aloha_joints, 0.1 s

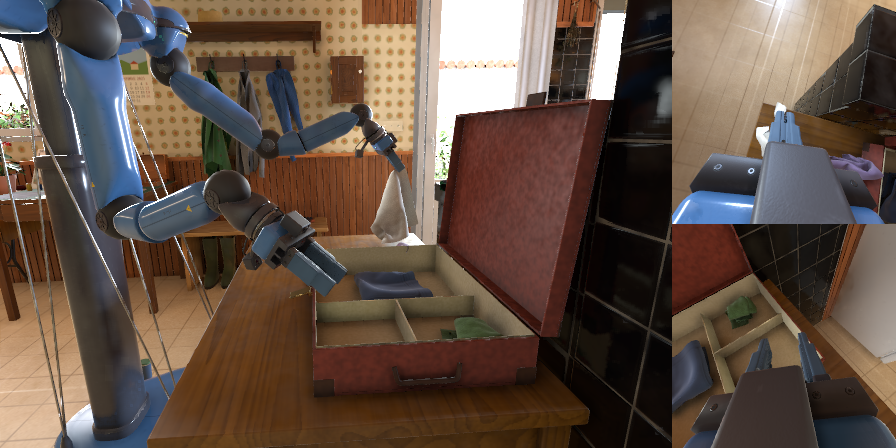R joints 33 -2 112 8 -55 -9, 524 -478 164, 74 -35 -57, -43 -90 0, 40. L joints 4 44 69 -2 -75 3, 799 270 259, 61 7 -79, 11 -99 0, 2. Torso joints 662. Base. Camera 505 -1019 388, 5 97 -24, 100 -6 -2
[0.067, 0.762, 1.201, -0.029, -1.303, 0.046, 0.02, 0.582, -0.041, 1.951, 0.138, -0.959, -0.158, 0.42, 0.662, 0.000, 0.000, 0.000]

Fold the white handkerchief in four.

[0.067, 0.754, 1.188, -0.029, -1.282, 0.046, 0.00, 0.581, -0.054, 1.887, 0.145, -0.883, -0.171, 0.42, 0.686, 0.000, 0.000, 0.000]
